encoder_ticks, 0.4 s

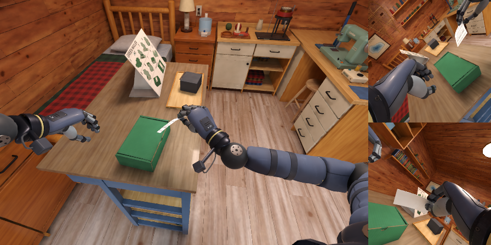R joints 35 54 -65 125 135 40 -83, 540 -100 222, 77 36 -53, 48 23 85, 0, tips 15 43 123, 20 53 125, 4 53 125, -12 50 122, -27 52 110. L joints 106 68 -116 117 75 -27 19, 531 202 222, 20 -17 -97, -74 62 -26, 20, tips 15 -29 124, 21 -64 126, 4 -64 126, -12 -65 122, -27 -67 109. Torso joints 760. Base. Head -12 46. Camera 129 -17 632, 68 -15 -72, -22 -98 0
2451,2659,1305,3470,3580,2502,1104,0,15,43,123,20,53,125,4,53,125,-12,50,122,-27,52,110,3251,2817,733,3385,2900,1744,2266,20,15,-29,124,21,-64,126,4,-64,126,-12,-65,122,-27,-67,109,760,0,0,2048,1906,2571

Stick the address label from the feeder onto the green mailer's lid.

2443,2585,1294,3440,3566,2583,1064,0,16,53,119,20,44,121,4,48,122,-12,50,122,-28,52,109,3235,2751,731,3299,3056,1761,2081,15,15,-34,124,21,-61,125,4,-62,125,-12,-61,122,-27,-63,109,760,0,0,2047,1905,2571
